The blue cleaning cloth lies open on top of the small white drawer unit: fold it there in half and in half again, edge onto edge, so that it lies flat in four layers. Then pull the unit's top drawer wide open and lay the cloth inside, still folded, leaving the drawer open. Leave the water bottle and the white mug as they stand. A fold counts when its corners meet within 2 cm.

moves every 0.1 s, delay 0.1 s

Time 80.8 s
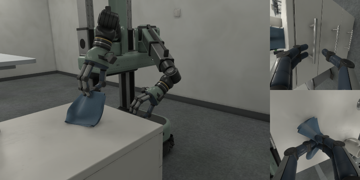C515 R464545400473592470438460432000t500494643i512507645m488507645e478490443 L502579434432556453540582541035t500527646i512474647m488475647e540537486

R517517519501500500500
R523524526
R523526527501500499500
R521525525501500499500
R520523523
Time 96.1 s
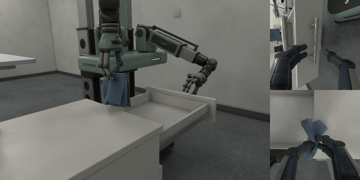C515 R481535421499600499437499422000t500494644i512507645m488507645e478478446 L575580511432556453540582541040t500529646i512472647m488473646e598535553

hold
hold
hold
hold
hold
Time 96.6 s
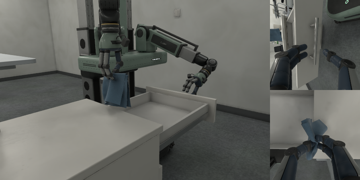C515 R481535421499600499437499422000t500494644i512507645m488507645e478478446 L575580511432556453540582541040t500529646i512472647m488473646e598535553

hold
hold
hold
hold
hold
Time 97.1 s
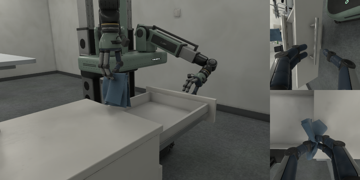C515 R481535421499600499437499422000t500494644i512507645m488507645e478478446 L575580511432556453540582541040t500529646i512472647m488473646e598535553

hold
hold
hold
hold
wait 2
R511501503498500501500
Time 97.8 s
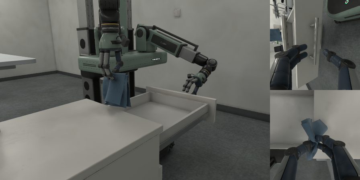C515 R481535421499600499437499422000t500494644i512507645m488507645e478478446 L575580511432556453540582541040t500529646i512472647m488473646e598535553

R522503506496500503500
R537506510493500506500
R545511513491500507500
R544521513490500507500
R537532511491500507500
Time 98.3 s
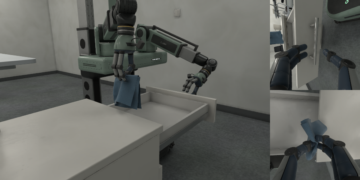C515 R493538424492599490438488423000t500494644i512508645m488507645e489480452 L575580511432556453540582541040t500529646i512472647m488473646e598535553

R526543508492500506500
R519552506493500505500
R515554508494499504500
R515551511495499503500
R517539519496500502500
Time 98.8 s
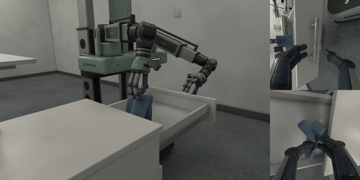C515 R504558427483597480440474425000t500494644i512508645m488507645e503497462 L575580511432556453540582541040t500529646i512472647m488473646e598535553

R521527526497500502500
R523518531
R524515532498500501500
R524516531
R524518530498500501500
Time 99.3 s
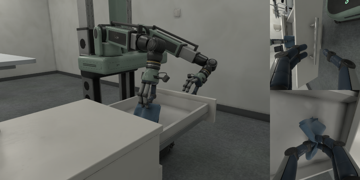C515 R512569437481595476441469426000t500494644i512508645m488507645e511508473 L575580511432556453540582541040t500529646i512472647m488473646e598535553

R523520530
R522522529499500501500
R521523528499500501500
R521524526499500501500
R519522525498500501500
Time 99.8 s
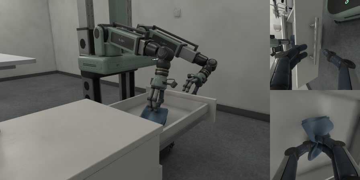C515 R522579450479594474441466427000t500494644i512508645m488507645e519515484 L575580511432556453540582541040t500529646i512472647m488473646e598535553

R517519523
R514514519499500501500
R511510514499500501500
R507505508499500501500
hold
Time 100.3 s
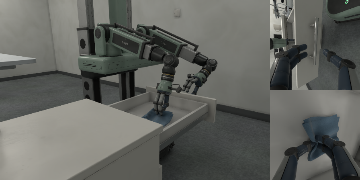C515 R530587460477593471442463427000t500494644i512508645m488507645e526522492 L575580511432556453540582541040t500529646i512472647m488473646e598535553

hold
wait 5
R500498500t500518489i500486493m500486493
Rt500504496i500497497m500498497
R500497501t500487501i500512501m500512501
R501498502t500479502i500518501m500519502
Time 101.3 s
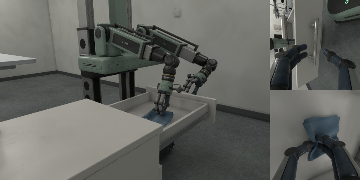C515 R531587460477593471442463428000t500494643i512508645m488507645e527522493 L575580511432556453540582541040t500529646i512472647m488473646e598535553

R502498503t500477503i500520502m500520503
R503498503t500487501i500512501m500512501
R503497504t500496500i500504500m500504500
R503497505
R504497506
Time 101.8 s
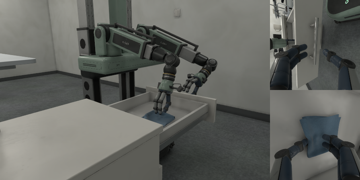C515 R531586461477593471442463428037t500472645i512527647m488527647e527522494 L575580511432556453540582541040t500529646i512472647m488473646e598535553

R505497506
R506496507
R506495508
R507493509
R506489508t500494500i500506500m500506500
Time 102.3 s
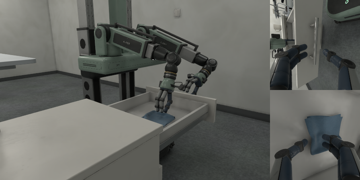C515 R534585464477593471442463428037t500473645i512526646m488526647e529521497 L575580511432556453540582541040t500529646i512472647m488473646e598535553

R504479505503500498500t500488500i500512500m500512500
R500469500505500496500m500511500
R495460493507500495500
R492455487508500495500
R490455484508500495500
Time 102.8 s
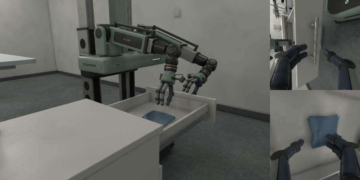C515 R535575466480595475441468426058t500462645i512537646m488537647e528512496 L575580511432556453540582541040t500529646i512472647m488473646e598535553

R490459485507500495500
R492473490505500496500
hold
hold
R500499500
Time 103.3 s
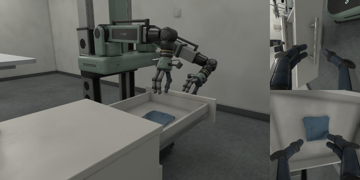C515 R531560461487598484439480423060t500461645i512538646m488538647e522499488 L575580511432556453540582541040t500529646i512472647m488473646e598535553

hold
hold
hold
hold
hold
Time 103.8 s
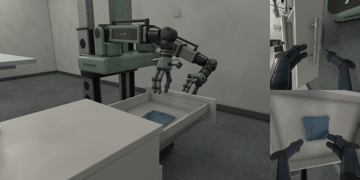C515 R531560461487598484439480423060t500461645i512538646m488538647e522499488 L575580511432556453540582541040t500529646i512472647m488473646e598535553

hold
hold
